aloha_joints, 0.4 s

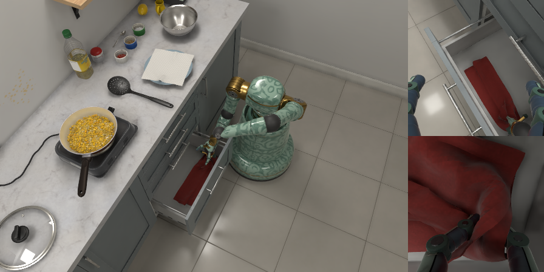R joints 14 10 1 75 7 -72 170, 312 -245 221, -8 -5 -100, -99 -13 8, 0, tips 0 0 97, 0 7 99. L joints 144 -9 -122 78 -79 39 -36, 534 -170 686, 49 -34 -80, -57 -82 0, 83, tips 0 48 97, 0 -48 97. Torso joints 21. Camera 1258 266 2193, -47 -27 -84, -45 89 -3
[2.510, -0.158, -2.128, 1.367, -1.385, 0.678, -0.630, 1.00, 0.000, 0.048, 0.097, 0.000, -0.048, 0.097, 0.244, 0.175, 0.021, 1.311, 0.129, -1.257, 2.963, 0.00, 0.000, 0.000, 0.097, 0.000, 0.007, 0.099, 0.021]

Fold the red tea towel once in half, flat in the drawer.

[2.510, -0.158, -2.128, 1.366, -1.385, 0.678, -0.630, 1.00, 0.000, 0.047, 0.096, 0.000, -0.048, 0.097, 0.279, 0.174, 0.024, 1.244, 0.135, -1.272, 2.956, 0.00, 0.000, 0.020, 0.083, 0.000, -0.026, 0.074, 0.021]
